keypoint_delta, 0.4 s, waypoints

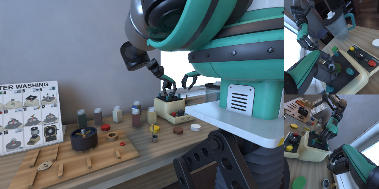R 305 193 941, -26 96 2, -96 -26 6, 10, tips 15 35 124, 21 59 125, 4 60 125, -12 60 122, -27 62 109. L 168 217 865, 1 100 -2, -97 1 -24, 25, tips 16 -26 124, 24 -65 126, 7 -66 125, -10 -43 56, -22 -42 51. Base. Camera 343, -1 24 97, 100 3 0

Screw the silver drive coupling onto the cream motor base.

R500500500504501500496499501t500500500i500500500m500500500r500500500l500500500 L500502500486499497513499504t500508499i500490499m500492500r500502504l501502502 B500500500
